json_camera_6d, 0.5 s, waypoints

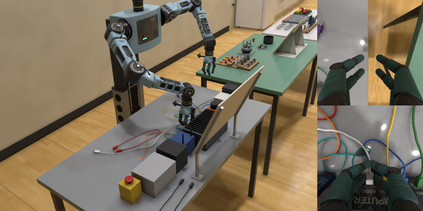R 158 109 1832, 1 88 47, 60 -39 70, 0, tips 19 -4 130, 19 5 131, -19 12 131, -19 -15 131. L 358 -237 2273, 6 87 49, 60 -42 68, 25, tips 19 21 131, 19 -21 131, -19 -21 131, -19 21 131. Base. Camera 1051, -6 -87 -49
{"right": {"position": [0.158, 0.109, 1.832], "rotation": [-0.801, -0.277, 0.531, 0.599, -0.386, 0.701], "gripper": 0.000, "thumb": [0.019, -0.004, 0.130], "index": [0.019, 0.005, 0.131], "middle": [-0.019, 0.012, 0.131], "ring": [-0.019, -0.015, 0.131]}, "left": {"position": [0.358, -0.237, 2.273], "rotation": [-0.798, -0.256, 0.546, 0.601, -0.420, 0.680], "gripper": 0.025, "thumb": [0.019, 0.021, 0.131], "index": [0.019, -0.021, 0.131], "middle": [-0.019, -0.021, 0.131], "ring": [-0.019, 0.021, 0.131]}, "base": [0.000, 0.000, 0.000]}

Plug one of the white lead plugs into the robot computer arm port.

{"right": {"position": [0.167, 0.112, 1.826], "rotation": [-0.801, -0.275, 0.532, 0.599, -0.386, 0.702], "gripper": 0.000, "thumb": [0.019, 0.024, 0.110], "index": [0.019, -0.036, 0.094], "middle": [-0.019, -0.030, 0.098], "ring": [-0.019, 0.028, 0.099]}, "left": {"position": [0.358, -0.237, 2.273], "rotation": [-0.798, -0.257, 0.545, 0.600, -0.421, 0.680], "gripper": 0.025, "thumb": [0.019, 0.021, 0.131], "index": [0.019, -0.021, 0.131], "middle": [-0.019, -0.021, 0.131], "ring": [-0.019, 0.021, 0.131]}, "base": [0.000, 0.000, 0.000]}
